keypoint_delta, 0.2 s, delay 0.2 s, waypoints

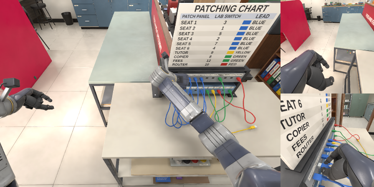R 206 496 557, 7 77 64, 100 -6 -5, 2, tips 17 34 125, 16 57 127, 7 45 62, -10 43 55, -22 42 51. L -369 430 343, 45 85 28, 53 0 -85, 15, tips 15 -26 124, 15 -68 126, 6 -43 74, -10 -40 66, -21 -39 60. Base. Head 0 47. Camera 1492, 0 73 68, 100 0 0

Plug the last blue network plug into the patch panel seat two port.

R500498503504503496495503496t501516495i503484494m500500501r500501500l500500500 L501500499496500506500500498t500500500i500501500m500500500r499500500l500500500 B500501500 E499500
